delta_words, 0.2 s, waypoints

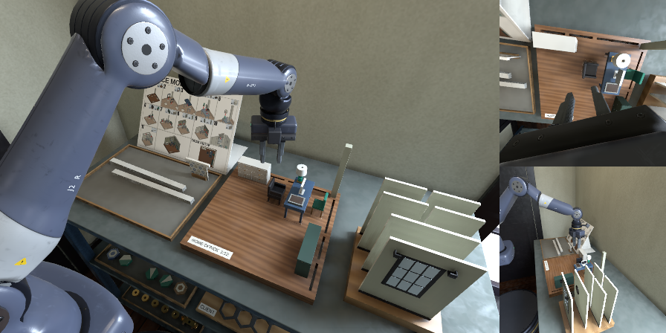R 63 453 570, 0 100 0, 100 0 0, 34. Base. Camera 660, 1 65 76, 100 -1 0

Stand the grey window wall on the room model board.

R right 6 up 3 near 17 cw 9 B500501500
